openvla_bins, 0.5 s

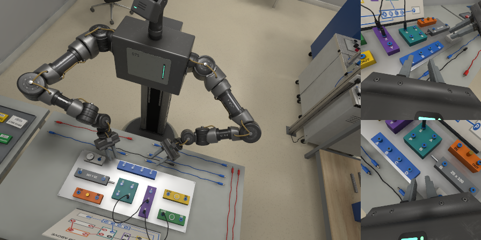R -348 190 1111, 16 89 42, -70 40 -60, 22. L -130 211 1127, -80 59 7, -52 -76 39, 39. Base. Camera 1986, 16 -54 -83

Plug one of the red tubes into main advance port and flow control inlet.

68 64 156 169 67 135 52 95 55 184 120 155 168 89 128 128 128
